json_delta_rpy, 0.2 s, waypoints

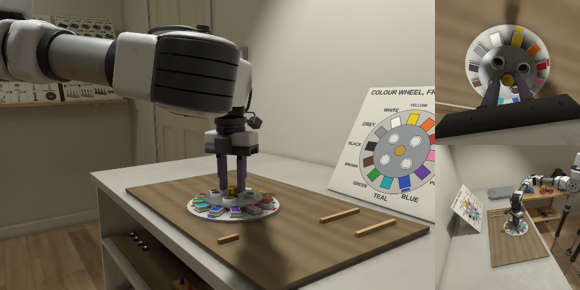R 668 12 62, 0 0 -100, 51 -86 0, 34. Base. Camera 285 -664 273, 45 88 -15, 89 -46 -3

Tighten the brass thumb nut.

{"arm": {"position": {"x": -0.1, "y": -0.2, "z": -0.4}, "rotation": {"roll": 0.0, "pitch": 0.0, "yaw": -0.1}, "grip": 0.00}, "base": {"forward": -0.2, "left": 0.0, "turn_left": 0.0}}
